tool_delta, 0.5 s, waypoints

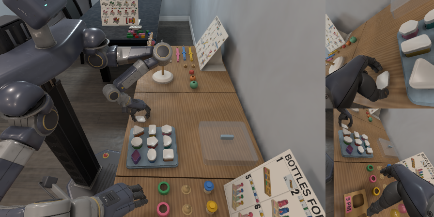R -125 546 186, 0 100 0, 68 0 73, 96, tips 15 -12 123, 21 106 124, 4 106 125, -13 107 122, -28 104 102. L -132 739 719, 2 100 1, -91 2 -42, 54, tips 15 -12 124, 24 -81 125, 7 -82 125, -10 -40 66, -21 -39 59. Camera 759, -1 68 73, 100 2 0

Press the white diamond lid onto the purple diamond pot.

R500500500500500500500 L501501506500500500490t500493500i500503500m500504500r500500500l500500500
